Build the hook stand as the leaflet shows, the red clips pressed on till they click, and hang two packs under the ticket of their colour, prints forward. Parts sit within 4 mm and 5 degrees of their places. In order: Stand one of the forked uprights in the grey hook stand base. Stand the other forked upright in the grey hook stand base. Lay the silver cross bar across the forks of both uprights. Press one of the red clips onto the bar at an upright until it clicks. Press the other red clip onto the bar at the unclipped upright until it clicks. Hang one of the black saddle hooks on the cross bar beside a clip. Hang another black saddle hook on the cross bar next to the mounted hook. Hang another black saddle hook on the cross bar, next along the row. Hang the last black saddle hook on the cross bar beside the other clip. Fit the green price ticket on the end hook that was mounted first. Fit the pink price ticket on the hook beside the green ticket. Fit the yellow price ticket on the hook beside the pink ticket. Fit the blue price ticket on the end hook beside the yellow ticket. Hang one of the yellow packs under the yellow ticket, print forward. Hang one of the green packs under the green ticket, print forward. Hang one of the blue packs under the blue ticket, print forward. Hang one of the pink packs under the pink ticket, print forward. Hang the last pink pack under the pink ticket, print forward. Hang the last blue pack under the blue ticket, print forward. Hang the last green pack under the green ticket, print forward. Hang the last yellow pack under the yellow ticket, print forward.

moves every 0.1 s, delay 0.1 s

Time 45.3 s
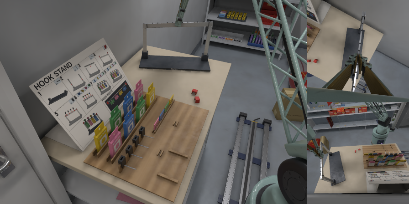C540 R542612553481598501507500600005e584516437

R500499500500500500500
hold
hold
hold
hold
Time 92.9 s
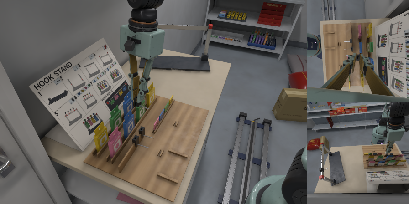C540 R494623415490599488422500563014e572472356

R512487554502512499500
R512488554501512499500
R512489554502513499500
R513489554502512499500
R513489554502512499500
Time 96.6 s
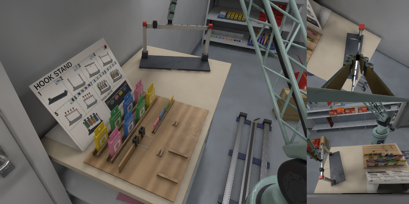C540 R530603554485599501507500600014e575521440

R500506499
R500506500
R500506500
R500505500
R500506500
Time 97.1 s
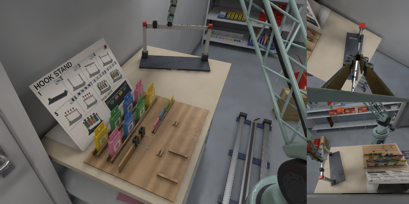C540 R530606554485599501507500600014e575521440

R500505500
R500506500
R500506500
R500506500
R500504500
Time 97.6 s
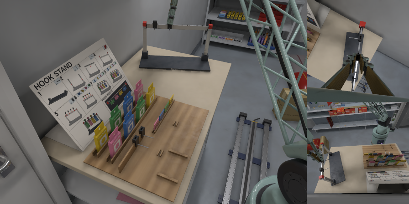C540 R530609554485599501507500600014e575521440

R500500500
hold
hold
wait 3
R500500500500500500515
R500500500500500500510
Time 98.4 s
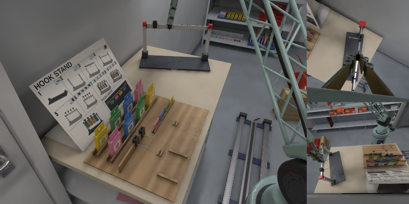C540 R530609554485599501507500600014e575521439

hold
hold
R500497500
R500491500
R500487497
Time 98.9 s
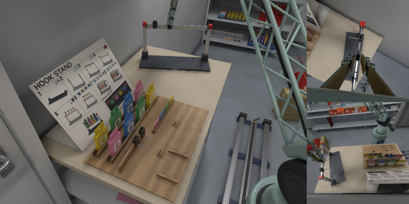C540 R530607554485599501507500600024e576521439

R499486492
R496487481
R493487467500499500500
R490489455500497500500
R489493449500495500500
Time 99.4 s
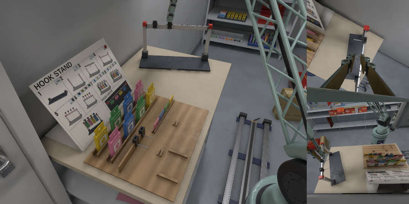C540 R528600541485599501506499600024e576508427

R489498446499492499500
R489499445499489499500
R488502447499488499500
R489504446498487500500
R489507447498486500500
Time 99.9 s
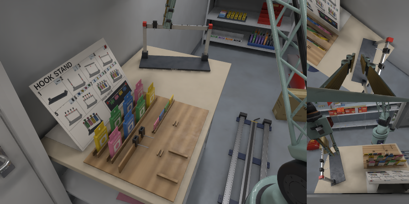C540 R522601515485599501489498599024e576491405

R490509447498486499500
R488510447498486499500
R488512448498486500500
R489512448498486500500
R489512448498486500500
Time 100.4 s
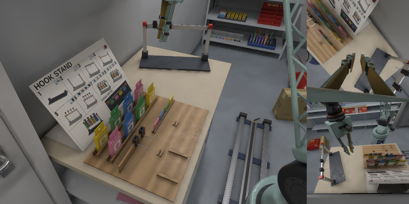C540 R516607487486599497464498593024e576482388

R488513448498486500500
R488513449498487499500
R488513449498487499500
R488512448498486500500
R487512448498486500500
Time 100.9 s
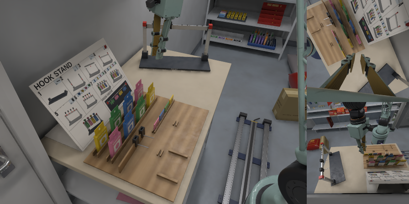C540 R509614459489599494442499581024e575476373

R487512448498486500500
R487513449498486500500
R488512449498487500500
R487512449498487500500
R487513448498486501500
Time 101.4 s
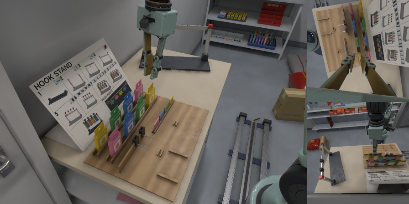C540 R503621431492599491423499564024e574472361

R487513449498486501500
R487514449498487500500
R487515449498490500500
R487516450498492501500
R488519451498494501500
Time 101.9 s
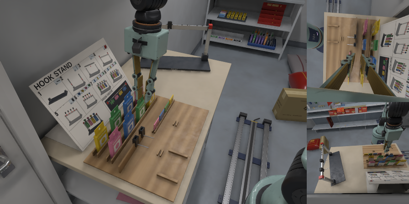C540 R496629403495599490411500545024e571471351

R488524453
R490528461497499501500
R492531473
R495528485
R498522493
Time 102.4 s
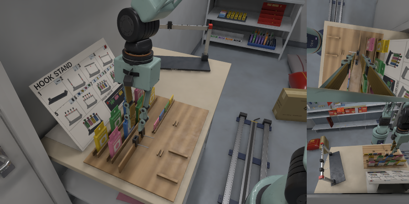C540 R491643383495599488409500541024e562473350

R499515499
R499508501
R499503500
R500501500
hold
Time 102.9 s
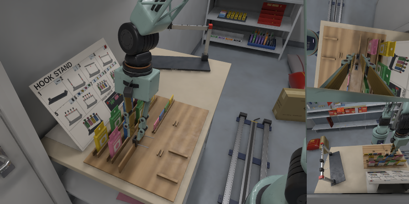C540 R491648382494599487409500541024e560474352

hold
hold
R499506500
R499511500
R500514500
R501511500
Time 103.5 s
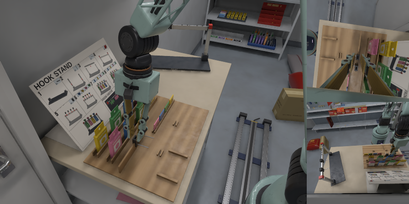C540 R491652382494599487409500541024e557476354

R499507500
hold
hold
R500500501501500500484
hold
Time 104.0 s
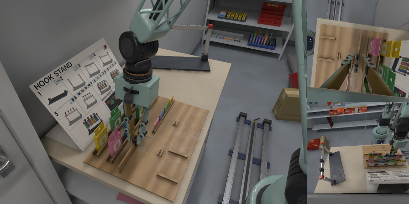C540 R491654382494599487409500541024e555476354

R500500500
hold
hold
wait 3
R500493500
R500486500
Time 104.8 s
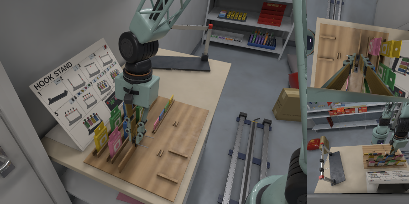C540 R491653382494599488409500542014e556476354

R500480500
R501478502
R504477509
R507480518
R510478530499502500500
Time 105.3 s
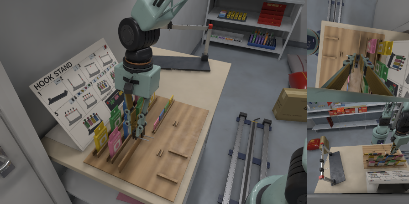C540 R492642386494599488409499541014e565472350

R513475538499505499500
R515474543500507499500
R516476546501508499500
R516477547502510499500
R516478548502512498500
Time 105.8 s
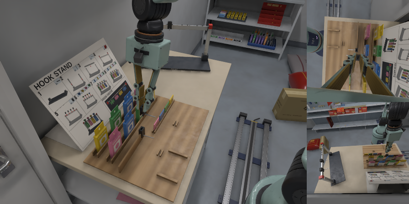C540 R500628409491599487415499553014e574471355

R516480548502512498500
R516482549501512498500
R516484550501512498500
R516486550502512499500
R517487550502512499500
